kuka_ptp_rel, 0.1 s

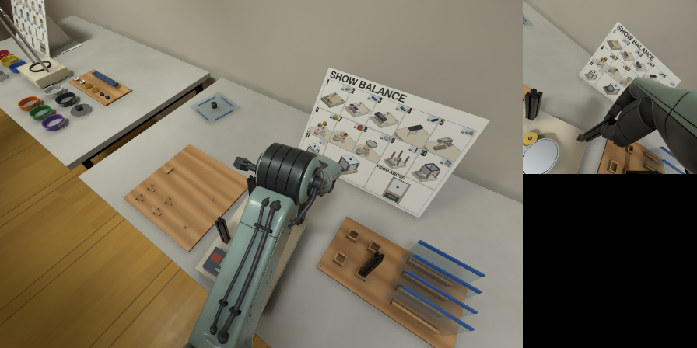R joints -27 15 102 -7 -80 9, 607 266 168, 2 -1 -100, 96 29 1, 0, tips 20 42 148, 22 66 149, 8 54 76, -13 52 68. Torso joints 692. Base. Camera 347 68 661, 34 50 -79, 80 -60 -3

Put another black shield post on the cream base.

PTP_REL {A1 -0.21, A2 -0.15, A3 -0.39, A4 -0.15, A5 0.52, A6 0.26}
